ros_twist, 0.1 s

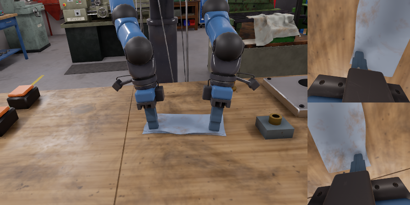R 704 -67 17, 8 11 -99, 99 -14 6, 0. L 734 108 18, 17 -15 -97, -97 15 -19, 0. Camera 1309 -47 402, -89 -2 -46, 1 100 -6

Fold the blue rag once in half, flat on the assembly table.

right_twist: {linear: {x: 0.000, y: -0.001, z: 0.080}, angular: {x: 0.01, y: -0.01, z: -0.09}}
right_gripper: {position: 0.040}
left_twist: {linear: {x: 0.000, y: 0.009, z: 0.090}, angular: {x: 0.00, y: 0.00, z: 0.00}}
left_gripper: {position: 0.040}
